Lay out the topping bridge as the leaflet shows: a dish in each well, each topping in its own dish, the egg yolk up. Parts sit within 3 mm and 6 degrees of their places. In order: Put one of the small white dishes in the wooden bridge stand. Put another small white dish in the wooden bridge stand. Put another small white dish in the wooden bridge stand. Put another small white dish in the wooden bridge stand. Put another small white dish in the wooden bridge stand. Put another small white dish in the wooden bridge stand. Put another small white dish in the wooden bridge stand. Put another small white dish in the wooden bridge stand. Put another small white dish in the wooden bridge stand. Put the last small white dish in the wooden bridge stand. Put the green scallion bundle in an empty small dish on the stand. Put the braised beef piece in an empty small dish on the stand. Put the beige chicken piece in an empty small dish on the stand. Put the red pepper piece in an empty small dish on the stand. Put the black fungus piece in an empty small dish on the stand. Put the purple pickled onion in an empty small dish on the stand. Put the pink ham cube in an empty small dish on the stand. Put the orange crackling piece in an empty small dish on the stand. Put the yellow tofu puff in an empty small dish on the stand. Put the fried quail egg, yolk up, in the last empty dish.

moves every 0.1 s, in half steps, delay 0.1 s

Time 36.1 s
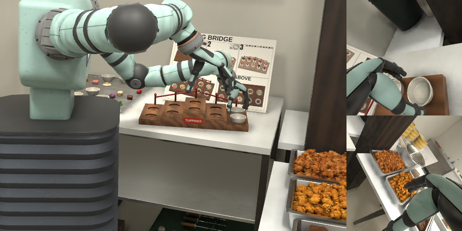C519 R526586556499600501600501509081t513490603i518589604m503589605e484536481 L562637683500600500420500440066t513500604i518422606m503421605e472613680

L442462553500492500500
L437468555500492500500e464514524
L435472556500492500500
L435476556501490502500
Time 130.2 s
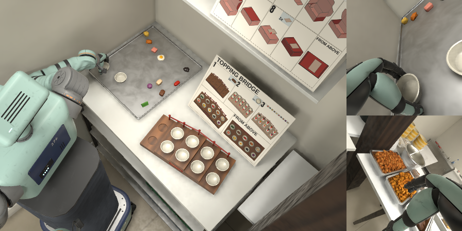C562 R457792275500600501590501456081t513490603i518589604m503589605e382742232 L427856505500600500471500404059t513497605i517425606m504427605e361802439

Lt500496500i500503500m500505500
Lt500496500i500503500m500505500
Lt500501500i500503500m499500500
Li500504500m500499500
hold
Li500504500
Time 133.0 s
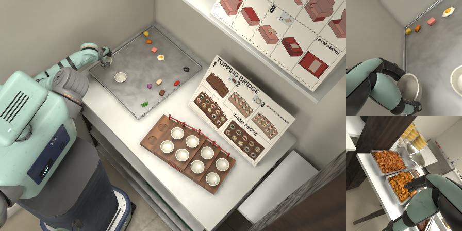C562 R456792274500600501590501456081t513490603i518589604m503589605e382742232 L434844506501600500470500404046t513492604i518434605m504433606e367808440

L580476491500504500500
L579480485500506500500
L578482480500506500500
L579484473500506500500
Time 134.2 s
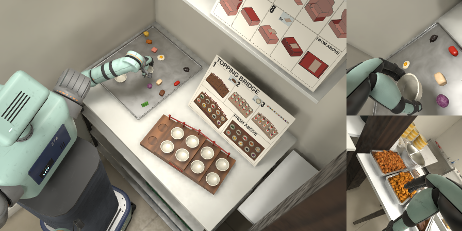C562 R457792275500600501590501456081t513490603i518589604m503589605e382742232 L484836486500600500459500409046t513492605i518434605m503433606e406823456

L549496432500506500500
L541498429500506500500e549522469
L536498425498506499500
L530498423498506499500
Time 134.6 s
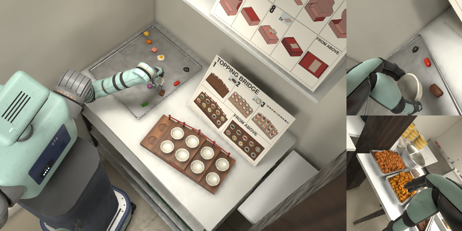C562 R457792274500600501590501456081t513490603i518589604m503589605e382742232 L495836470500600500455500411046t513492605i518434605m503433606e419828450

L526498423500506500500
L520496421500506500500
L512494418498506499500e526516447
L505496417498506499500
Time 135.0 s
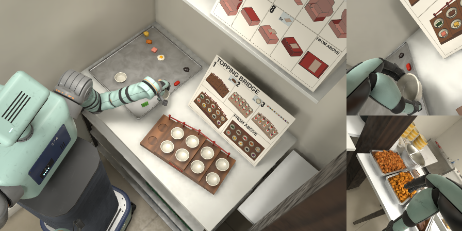C562 R457792274500600501590501456081t513490603i518589604m503589605e382742232 L501836453500600500451500413046t513492605i518434605m503433605e428833438

L499498418500506500500
L492500418499506502500
L484502420499506502500e493508448
L477506422500506500500
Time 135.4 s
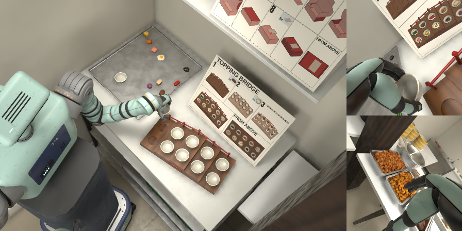C562 R457792274500600501590501456081t513490603i518589604m503589605e382742232 L502836434500600500447500415046t513492605i518434605m503433605e430836425

L473510424498506499500
L465516428497506500500
L462522433499506502500e463500486
L467532449499506502500
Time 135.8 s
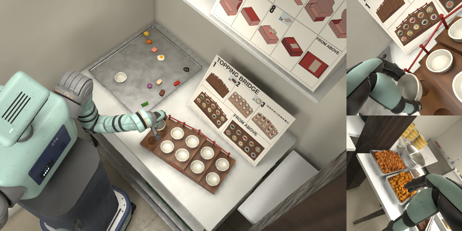C562 R457792274500600501590501456081t513490603i518589604m503589605e382742232 L496839416501600500443500418046t513492605i518434605m503433605e424837417

L475542470
L487540488
L497532498e497498535
L500524503
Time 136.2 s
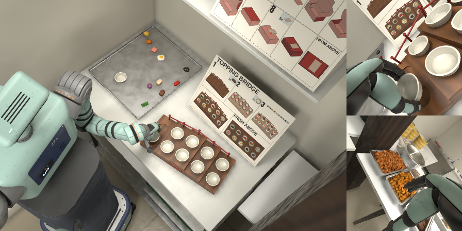C562 R457792274500600501590501456081t513490603i518589604m503589605e382742232 L490847408500600500441500419046t513492605i518434605m503433605e418837421

L500516503
L499506502
hold
hold
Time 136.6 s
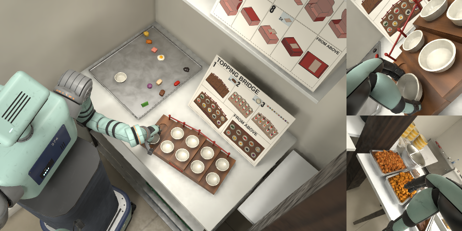C562 R457792274500600501590501456081t513490603i518589604m503589605e382742232 L491851408500600500441500419045t513492605i518434605m503433605e418836426

hold
hold
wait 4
L496498502
L494498501
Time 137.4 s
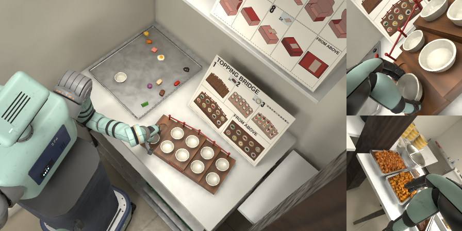C562 R457792274500600501590501456081t513490603i518589604m503589605e382742232 L491851408500600500441500419045t513492605i518434605m503433605e418836426

L494500501
L496502502
L498504503
L499506502
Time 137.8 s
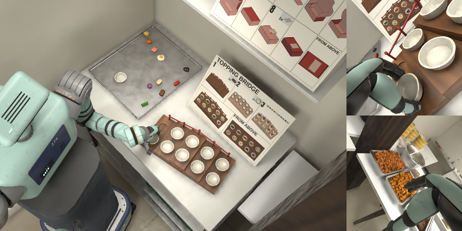C562 R457792274500600501590501456081t513490603i518589604m503589605e382742232 L490852408500600500441500419045t513492605i518434605m503434605e417836426

L499504502
L499502502
hold
hold
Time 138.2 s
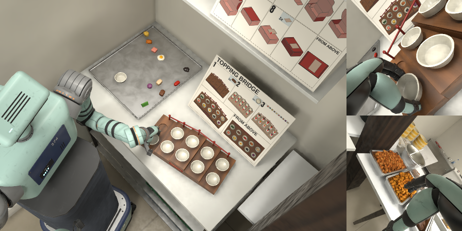C562 R457792274500600501590501456081t513490603i518589604m503589605e382742232 L490853408500600500441500419045t513492605i518434605m503434605e417836427

Lt501492500i499506500m501503499
Lt500497500i500502500m500501500
L498498503t500501500i500499500m500499500
Lt500501500i500499500m500499500
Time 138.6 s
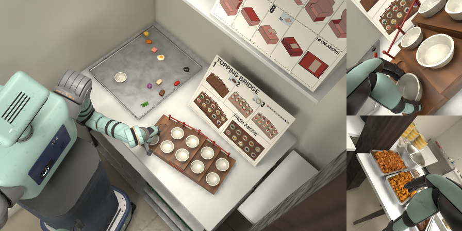C562 R457792274500600501590501456081t513490603i518589604m503589605e382742232 L490853408500600500441500419047t513492605i518433605m504433605e417836427

L499498502t500502500i500498500m500498500
Lt500502500i500498500m500497500
Lt500506500i500493500m500493500
Lt500508500i500490500m500490500
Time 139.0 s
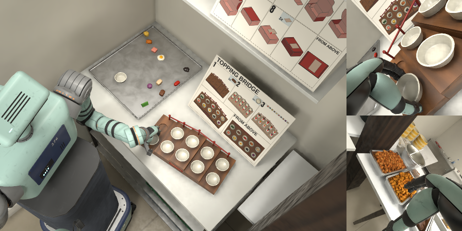C562 R457792274500600501590501456081t513490603i518589604m503589605e382742232 L490854408500600500441500419052t513495605i518431605m503430605e417836427

Lt500505500
hold
Lt500499500
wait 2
L499492502t500501500i500499500m500499500
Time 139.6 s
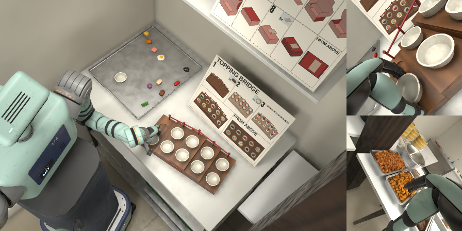C562 R457792274500600501590501456081t513490603i518589604m503589605e382742232 L490854408500600500441500419066t513500605i518421605m503421605e417836427

L499484502
L499474502
L500466503
L511458513501498498500
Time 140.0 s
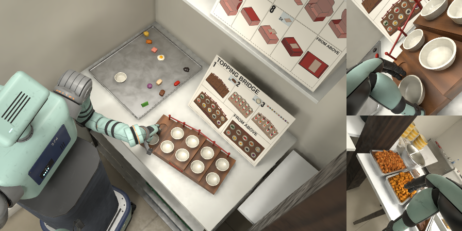C562 R457792274500600501590501456081t513490603i518589604m503589605e382742232 L490851408500600499441499419068t513501605i518421605m503421605e417836425

L523454526501494498500
L537462544500488500500e544504477
L546472560500484500500
L546480570500484500500
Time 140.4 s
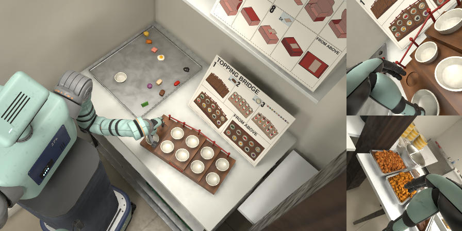C562 R457792274500600501590501456081t513490603i518589604m503589605e382742232 L495842413500600499445499417068t513501605i518421605m503421605e423837418

L540486575501484498500e544496521
L528488581501484498500
L520492586501484498500
L510494589503482500500e515492545
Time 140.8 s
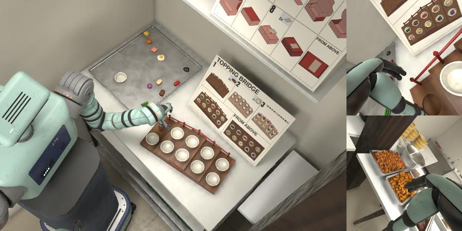C562 R457792274500600501590501456081t513490603i518589604m503589605e382742232 L504839430500600499456499410068t513501605i518421605m503421605e433836421

L502496590503482500500
L493498589501484498500
L486498588501484498500
L477496584501484498500e486492544
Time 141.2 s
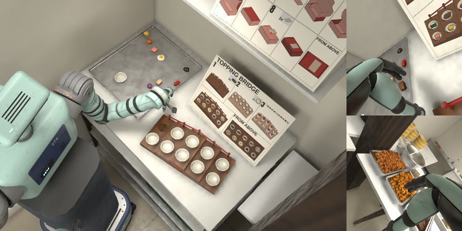C562 R457792274500600501590501456081t513490603i518589604m503589605e382742232 L505839449500600499468499405068t513501605i518421605m503421605e435835430

L469496581501484498500
L460498577500484500500e472492536
L452498574502482501500
L444498568502482501500
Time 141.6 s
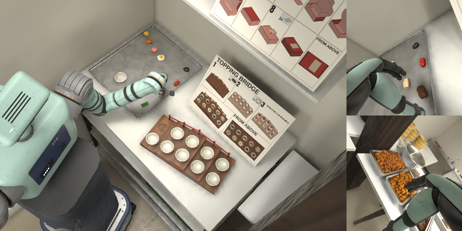C562 R457792274500600501590501456081t513490603i518589604m503589605e382742232 L499839468500600499480499402068t513501605i518421606m503421605e430833439

L439498562500484500500e454492526
L432498557501484498500
L428500552503484500500
L424504541502484501500e442492505
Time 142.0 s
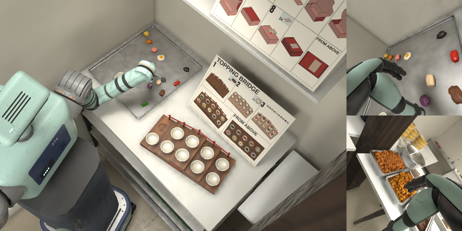C562 R457792274500600501590501456081t513490603i518589604m503589605e382742232 L485839482501600499493499400068t513501605i518421606m503421605e420831444

L420506533499482502500
L418510525500482500500e433488494
L420516516502484501500
L418520508500484500500
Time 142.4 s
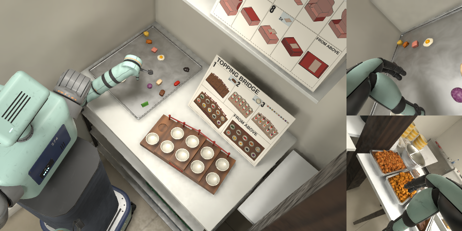C562 R457792274500600501590501456081t513490603i518589604m503589605e382742232 L468841490501600500506500400068t513501605i518421606m503421605e406829444

L420524502500484500500
L440534499500488500500e435480481
L461542496499492502500
L480540498
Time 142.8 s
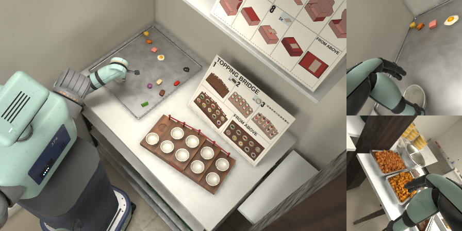C562 R457792274500600501590501456081t513490603i518589604m503589605e382742232 L452847490501600500517500401068t513501605i518421605m503421605e390825439

L496534499500500500500e477484508
L499524502e482480519
L499514502e488486516
L500506500
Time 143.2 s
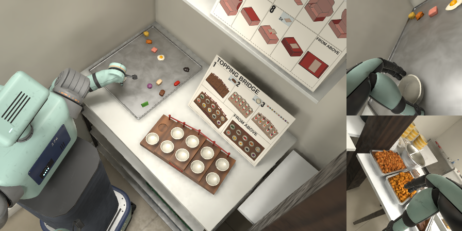C562 R457792274500600501590501456081t513490603i518589604m503589605e382742232 L449855490500600500519500402068t513501605i518421605m503421605e384822440

hold
hold
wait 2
Lt500496500i500504500m500505500
hold
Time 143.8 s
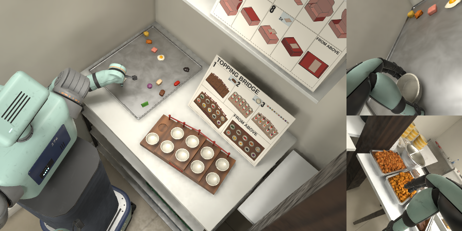C562 R457792274500600501590501456081t513490603i518589604m503589605e382742232 L449856490500600500518500402068t513501605i518421606m503421605e383821441

Lt500496500i500504500m500505500
Lt500496500i500504500m500505500
Lt500496500i500504500m500505500
Lt500496500i500504500m500505500
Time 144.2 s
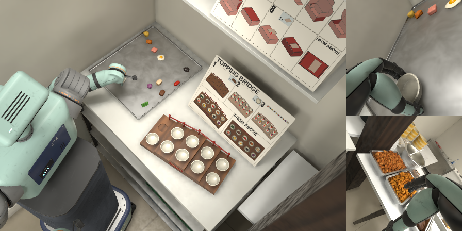C562 R457792274500600501590501456081t513490603i518589604m503589605e382742232 L449856490500600500518500402057t513496605i518426605m503427605e383821441

Lt500496500i500504500m500505500
Lt500496500i500505500m500505500
Lt499500500i500505500m500501500
Lt500501500i500505500
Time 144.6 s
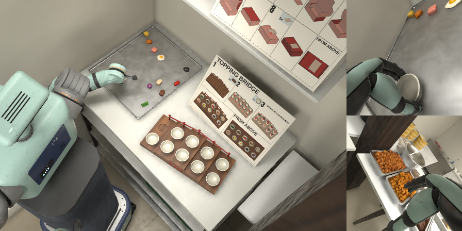C562 R457792274500600501590501456081t513490603i518589604m503589605e382742232 L449856490500600500518500402049t513493605i518431606m503432606e383821441

Lt500496500i500501500m500502500
Lt501490499i499503499m500503499
Lt501486499i499505499m500504499
Lt501488499
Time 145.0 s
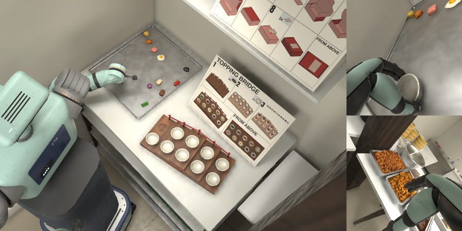C562 R457792274500600501590501456081t513490603i518589604m503589605e382742232 L449856490500600500518500402048t513492604i518432605m503432605e383821441

Lt500489499i500508499m500507499
L500494500
L499488502e497492510
L499480502e493486520
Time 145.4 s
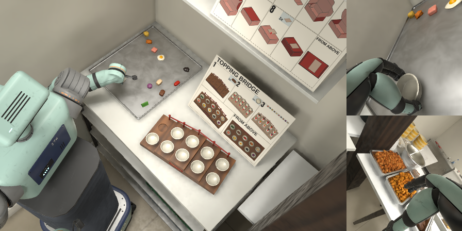C562 R457792274500600501590501456081t513490603i518589604m503589605e382742232 L449856490501600500518500402046t513491604i518433605m503433605e384821441

L500472500e494484525
L504464501e503490524
L512456501
L530454502500502500500
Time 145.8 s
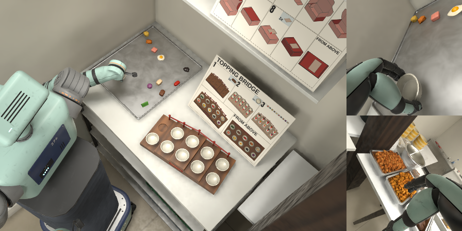C562 R457792275500600501590501456081t513490603i518589604m503589605e382742232 L450849490501600500518500402046t513491604i518433605m503433605e383819446

L552458503
L566464501500504500500e585534512
L573470494
L574474486502504501500e597532496
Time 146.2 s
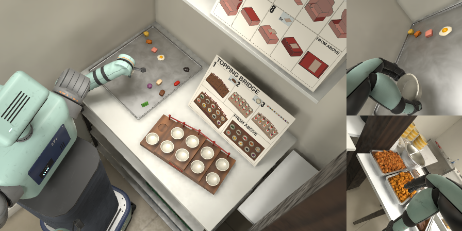C562 R457792275500600501590501456081t513490603i518589604m503589605e382742232 L462840490501600500516500401046t513491604i518433605m503433605e397825448

L573478481502504501500
L571482472500504500500
L569484466500504500500e591520459
L565486461500504500500e583516449
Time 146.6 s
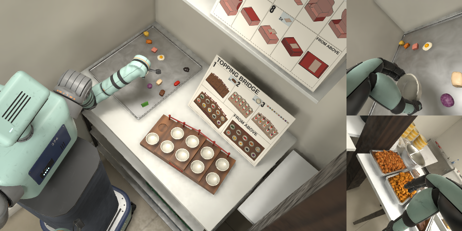C562 R457792275500600501590501456081t513490603i518589604m503589605e382742232 L478836485500600500513500401046t513491604i518433605m503433605e419831444

L563492454500506500500e573512449
L557496448
L551496446501504498500
L546494442501504498500e543502447
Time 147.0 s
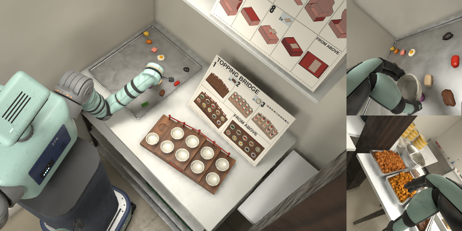C562 R457792274500600501590501456081t513490603i518589604m503589605e382742232 L492835474500600500510500400046t513491604i518433605m503433605e436834433

L540496438500504500500
L536498432500506500500e530500441
L530498431
L524498426498504499500t499488499i500506500m501505499
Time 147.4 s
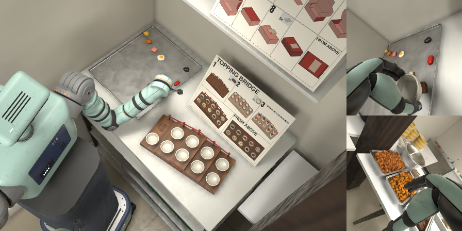C562 R457792274500600501590501456081t513490603i518589604m503589605e382742232 L501835460500600500506500400046t513491604i518433605m503433605e444834421

L516498426498504499500
L509498425500504500500
L502498425500504500500
L495502425498504499500e484498457
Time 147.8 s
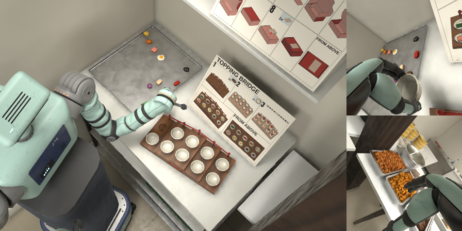C562 R457792274500600501590501456081t513490603i518589604m503589605e382742232 L505835443500600500503500400046t512491604i518433605m504433605e446834408

L488506425497504500500
L483516434499504502500e470502473
L484528447500504500500
L486538468e467508511
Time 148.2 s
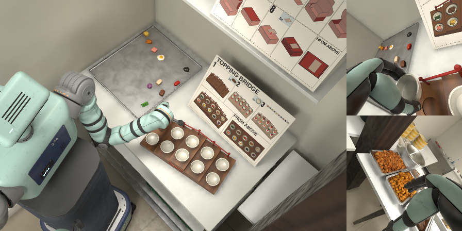C562 R457792274500600501590501456081t513490603i518589604m503589605e382742232 L503838427501600501500501400046t512491604i518433605m504433605e441834400

L493544490
L499542502e484508536
L500534503t501489500
L499524502e493504527
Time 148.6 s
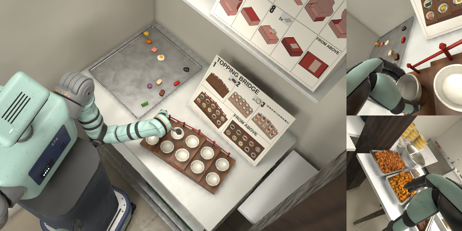C562 R457792274500600501590501456081t513490603i518589604m503589605e382742232 L502848424500600501500501400046t512491604i518433605m504433605e434836405

L499516502
L499510502
hold
hold
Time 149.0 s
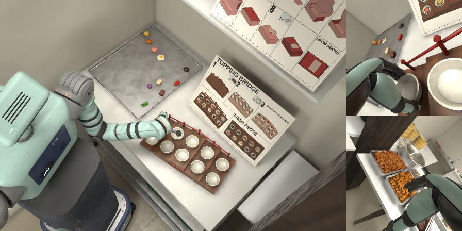C562 R457792274500600501590501456081t513490603i518589604m503589605e382742232 L502851424500600500500500400046t513491605i518433605m504433605e433836409

hold
L498498503
Lt502488499i499506499e500500510
L498500503
L498502503
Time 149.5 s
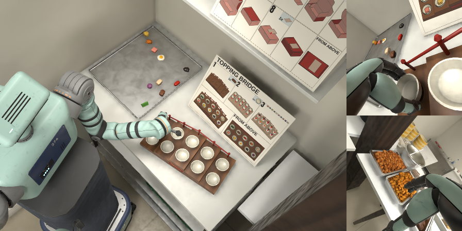C562 R457792274500600501590501456081t513490603i518589604m503589605e382742232 L501851424501600500499500400046t513491605i518433605m504433605e433837410

L499504502
L499506502
L499506502
L499504502e498500496
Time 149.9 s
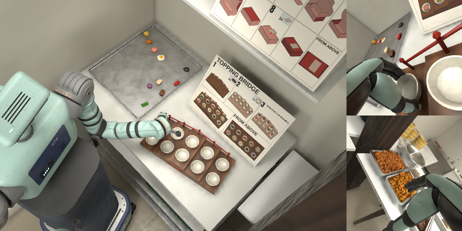C562 R457792274500600501590501456081t513490603i518589604m503589605e382742232 L501853424500600500500500400045t514491605i518433605m504433605e432837412

hold
Lt499489499
hold
hold
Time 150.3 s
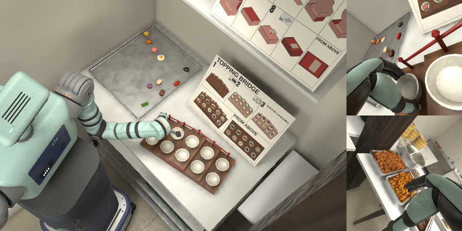C562 R457792274500600501590501456081t513490603i518589604m503589605e382742232 L501854424500600500499500400045t514491605i518433605m504433605e432837411

Lt500494500i500503500m500503500
Lt501500500i500500501m500501500
Lt501501500i500499500m500499500
Lt500501500i500499500m500498500
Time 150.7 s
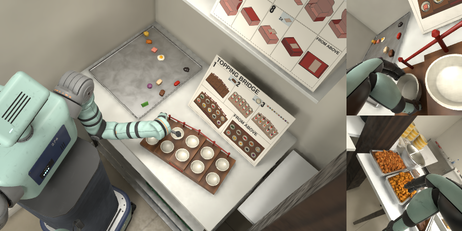C562 R457792274500600501590501456081t513490603i518589604m503589605e382742232 L501854424500600500500500400047t514492605i518432606m504432606e432837411

Lt500502500i500498500m500498500
Lt500503500i500497500m500497500
Lt499508500i500492500m500491500
Lt499506500
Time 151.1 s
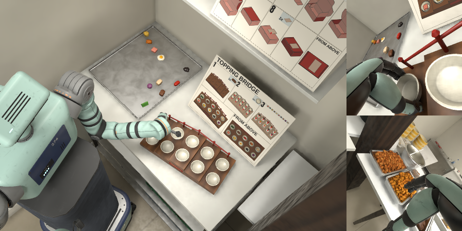C562 R457792274500600501590501456081t513490603i518589604m503589605e382742232 L501854424500600500500500400053t514495605i518429605m504429606e432837411

Lt499503500
hold
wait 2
L499492502
L499486502
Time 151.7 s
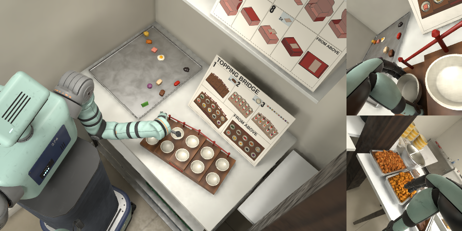C562 R457792274500600501590501456081t513490603i518589604m503589605e382742232 L501854424500600500500500400064t513499605i518423605m504422606e432837411

L499478502
L499472502
L499464502
L500456500
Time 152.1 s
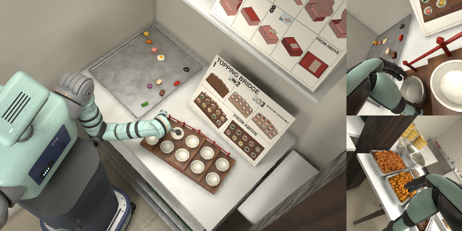C562 R457792274500600501590501456081t513490603i518589604m503589605e382742232 L501849424501600500499500400064t513499605i518423605m504422606e433836408

L498454499
L496454502
L490458515500494500500
L481466530502488501500
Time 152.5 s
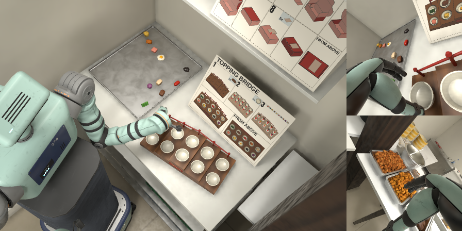C562 R457792274500600501590501456081t513490603i518589604m503589605e382742232 L501840424501600500499500400064t513499605i518423605m504422606e437835400

L469480547502482501500i500499500
L461494558500476500500
L457498563500472500500
L457498563502472501500
